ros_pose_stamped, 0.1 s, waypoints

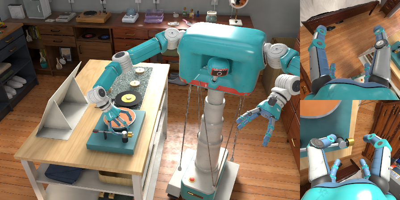R 539 -325 146, -18 48 -86, 42 83 38, 84, tips 0 -49 123, 48 0 123, 0 48 123, -49 0 123. L 593 260 374, 71 -35 -61, 25 -68 69, 126, tips 0 73 123, 73 0 123, 0 -73 123, -73 0 123. Base. Camera 1377 268 1026, -72 -38 -58, -45 89 -3
right_pose: {position: {x: 0.5392, y: -0.3249, z: 0.1456}, orientation: {x: -0.186, y: -0.945, z: -0.229, w: 0.140}}
right_gripper: {position: 0.0839}
right_thumb: {thumb_x: 0.0000, thumb_y: -0.0491, thumb_z: 0.1229}
right_index: {index_x: 0.0482, index_y: 0.0000, index_z: 0.1230}
right_middle: {middle_x: 0.0000, middle_y: 0.0482, middle_z: 0.1229}
right_ring: {ring_x: -0.0488, ring_y: 0.0000, ring_z: 0.1231}
left_pose: {position: {x: 0.5934, y: 0.2597, z: 0.3738}, orientation: {x: 0.858, y: 0.258, z: 0.325, w: 0.302}}
left_gripper: {position: 0.1261}
left_thumb: {thumb_x: 0.0000, thumb_y: 0.0727, thumb_z: 0.1231}
left_index: {index_x: 0.0728, index_y: 0.0000, index_z: 0.1231}
left_middle: {middle_x: 0.0000, middle_y: -0.0728, middle_z: 0.1231}
left_ring: {ring_x: -0.0728, ring_y: 0.0000, ring_z: 0.1231}
base: {forward: 0.0000, left: 0.0000, turn_left: 0.000}

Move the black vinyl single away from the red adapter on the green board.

right_pose: {position: {x: 0.5364, y: -0.3296, z: 0.1577}, orientation: {x: -0.112, y: -0.967, z: -0.203, w: 0.109}}
right_gripper: {position: 0.0612}
right_thumb: {thumb_x: 0.0000, thumb_y: -0.0388, thumb_z: 0.1229}
right_index: {index_x: 0.0358, index_y: 0.0000, index_z: 0.1231}
right_middle: {middle_x: 0.0000, middle_y: 0.0353, middle_z: 0.1229}
right_ring: {ring_x: -0.0363, ring_y: 0.0000, ring_z: 0.1232}
left_pose: {position: {x: 0.5933, y: 0.2601, z: 0.3747}, orientation: {x: 0.858, y: 0.258, z: 0.326, w: 0.302}}
base: {forward: 0.0001, left: -0.0001, turn_left: 0.000}
